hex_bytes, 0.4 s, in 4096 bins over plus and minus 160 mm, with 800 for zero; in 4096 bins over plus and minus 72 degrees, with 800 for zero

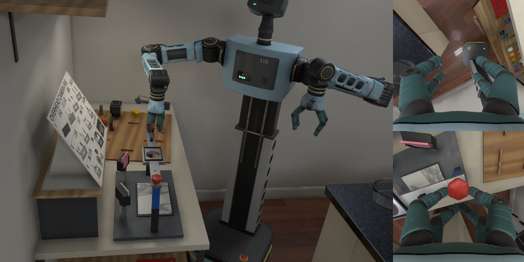R -106 724 1393, -1 100 0, 14 0 99, 32, tips 18 -24 131, 19 24 131, -19 8 131, -19 -3 131. L 455 579 1211, 0 100 0, -89 0 46, 60, tips 19 38 131, 19 -38 131, -19 -37 131, -19 38 131. Base. Camera 978, 4 46 89, 100 -9 0

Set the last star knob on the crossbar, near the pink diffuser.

8087AA8057FC7F89E0D987FC8067F480080080080080080080080080080080080080080080075D800800800800800800800800800800800800800800800
